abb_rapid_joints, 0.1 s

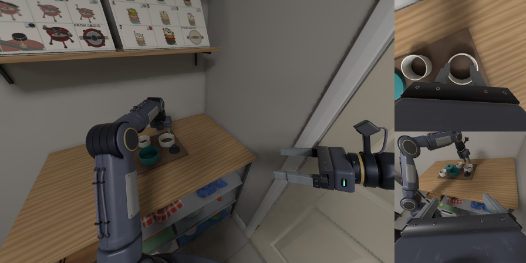R joints -1 -17 -6 106 42 75 104, 346 -153 282, 32 84 -43, 90 -41 -14, 110. L joints -4 36 -19 59 -11 63 5, 637 359 92, 33 9 -94, 26 -96 0, 48. Torso joints 382. Base. Camera 57 20 562, 79 18 -59, 23 -97 0
T_ROB_R: MoveAbsJ [-0.9,-16.7,-6.4,106.4,42.3,75.2,104.0], vmax, fine, tool0;
T_ROB_R: g_MoveTo 110.0;
T_ROB_L: MoveAbsJ [-3.7,36.1,-18.9,59.1,-10.7,62.5,5.5], vmax, fine, tool0;
T_ROB_L: g_MoveTo 48.4;
Set_torso [382.1];
Set_base [0.0,0.0,0.0];

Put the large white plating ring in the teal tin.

T_ROB_L: MoveAbsJ [-4.8,35.3,-18.8,61.2,-11.2,61.5,5.8], vmax, fine, tool0;
Set_base [0.0,0.1,0.0];
